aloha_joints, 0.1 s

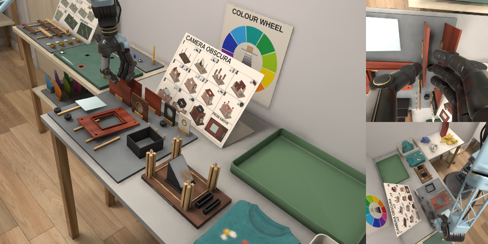R joints 2 49 31 95 -47 48 55, 760 196 119, 10 -14 -98, 99 -2 10, 17, tips 0 -21 176, 30 19 178, 0 19 178, -30 19 178. Torso joints 530. Camera 55 -749 768, 62 52 -59, 69 -72 10
[0.038, 0.856, 0.542, 1.659, -0.812, 0.837, 0.954, 0.11, 0.000, -0.021, 0.176, 0.030, 0.019, 0.178, 0.000, 0.019, 0.178, -0.030, 0.019, 0.178, 0.530]

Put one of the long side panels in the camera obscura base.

[0.030, 0.881, 0.527, 1.659, -0.822, 0.808, 0.959, 0.12, 0.000, -0.022, 0.176, 0.030, 0.019, 0.178, 0.000, 0.020, 0.178, -0.030, 0.019, 0.178, 0.530]
